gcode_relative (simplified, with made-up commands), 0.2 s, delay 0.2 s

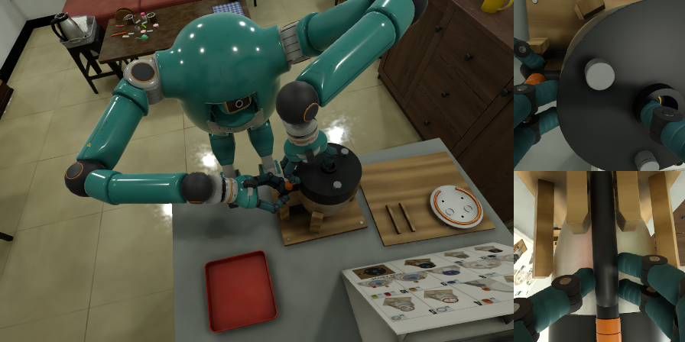R 481 84 145, 1 84 -54, -100 1 0, 12, tips 0 -10 144, 12 20 146, -12 20 146. L 476 154 230, 0 16 -99, 0 99 16, 55, tips 0 37 145, 12 -35 146, -12 -35 146. Base. Camera 798 19 784, -54 1 -84, 19 97 -11

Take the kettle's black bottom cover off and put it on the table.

T1 G91 G1 X0.0 Y0.0 Z0.0 A0.0 B0.0 C0.0 S0.0
T2 G91 G1 X-0.1 Y0.1 Z4.3 A0.0 B0.0 C0.0 S40.2
